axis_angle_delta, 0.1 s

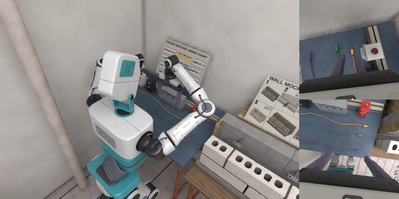R 369 -54 320, 0 0 -100, 0 -100 0, 128. L 560 472 104, 2 34 -94, 100 -6 0, 34. Base. Camera -391 -615 1130, 55 52 -66, 69 -72 0

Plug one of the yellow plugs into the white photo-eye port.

left position: 0.3 0.3 -0.6; rotation: -0.51 -0.49 0.71 0.7
base: 0.0 0.0 0.0
